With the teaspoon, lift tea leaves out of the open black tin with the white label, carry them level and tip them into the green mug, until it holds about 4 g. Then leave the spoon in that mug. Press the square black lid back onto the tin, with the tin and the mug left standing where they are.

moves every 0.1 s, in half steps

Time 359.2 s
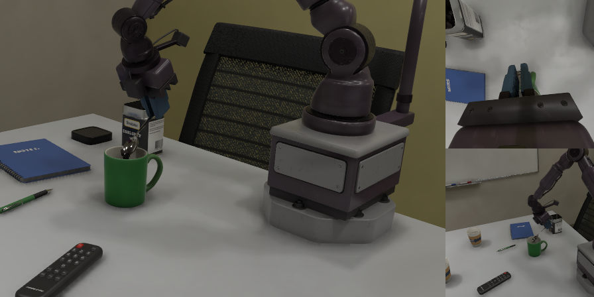C518 R475580550528587541585497447008e512482544

R487480480534500482500
R487482477533500480500
R487484477533500480500
R486486475533500480500
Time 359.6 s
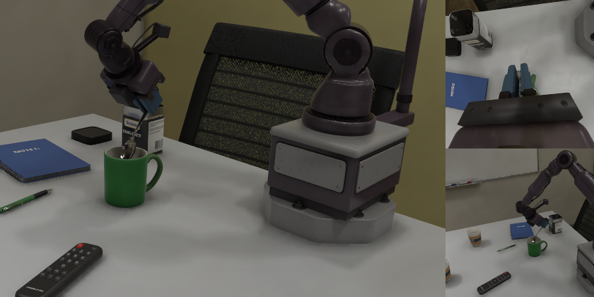C518 R472576545540569561584498446008e503488536

R484488472533500480500e456544465
R484492472533500480500
R484498472531500481500
R488518481516500491500
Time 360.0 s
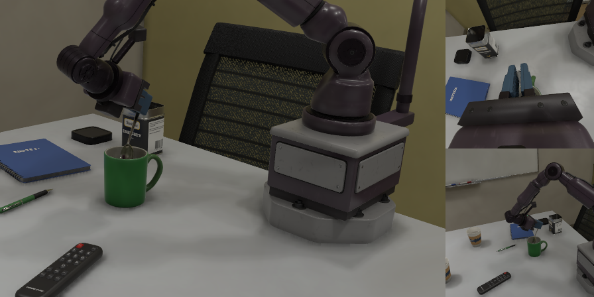C518 R469575539548547574584499446008e494498528

R494540489498500501500
R498550497488500507500
R499548498484500509500
R500540500486500508500
